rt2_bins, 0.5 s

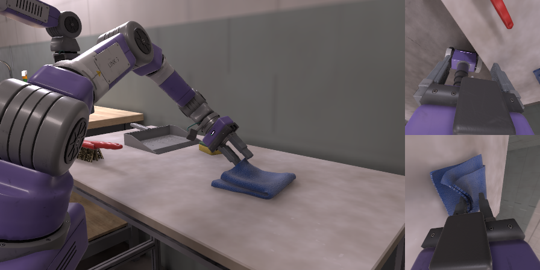R 442 -522 62, -45 -62 -64, -38 -51 77, 30. L 492 -49 199, 0 0 -100, 0 -100 0, 94. Camera -419 -394 323, 98 -2 -22, -2 -100 -1

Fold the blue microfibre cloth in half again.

0 140 145 161 163 104 126 173 128 128 128 128 128 128 0
